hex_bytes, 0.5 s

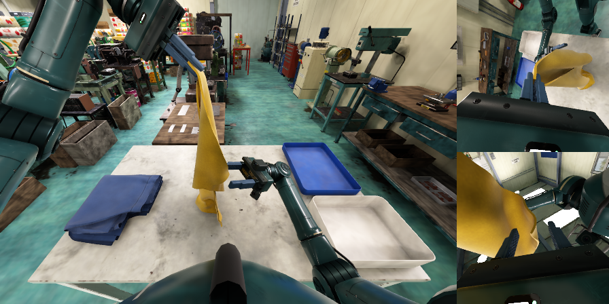R -1 313 276, -84 -38 -39, 42 1 -91, 60. L -66 68 348, 72 68 -14, -69 72 -5, 3. Base. Head 0 40. Camera 636, 0 64 77, 100 0 0

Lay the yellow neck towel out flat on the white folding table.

80D81288B8027FB8087F9800800800800800800FFF800800800800800
